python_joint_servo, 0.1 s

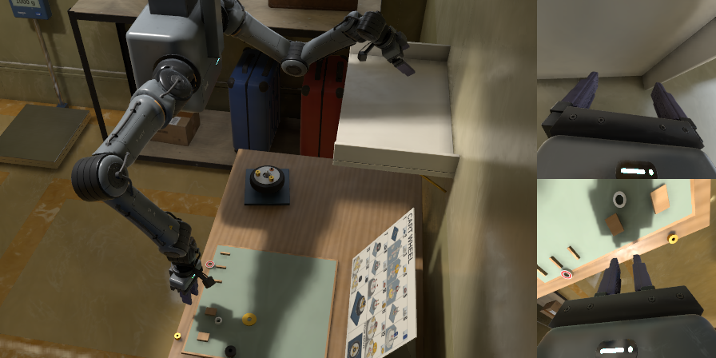R joints 54 101 -121 119 -24 -20 -72, 111 -492 76, 0 0 -100, -26 -96 0, 25. L joints 46 12 -18 97 -28 -108 42, 663 243 462, 59 38 -71, -22 93 31, 94. Torso joints 618. Base. Camera 529 -1406 1459, -14 71 -69, 98 18 -2
right.servo_j([0.935, 1.769, -2.115, 2.081, -0.422, -0.350, -1.261])
right.gripper.move(0.025)
left.servo_j([0.800, 0.209, -0.312, 1.695, -0.485, -1.877, 0.725])
left.gripper.move(0.094)
torso.move(0.618)
base.move(0.000, 0.000, 0.000)

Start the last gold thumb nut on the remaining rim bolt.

right.servo_j([0.981, 1.802, -2.158, 1.953, -0.411, -0.222, -1.433])
left.servo_j([0.798, 0.212, -0.315, 1.695, -0.486, -1.874, 0.728])
torso.move(0.619)
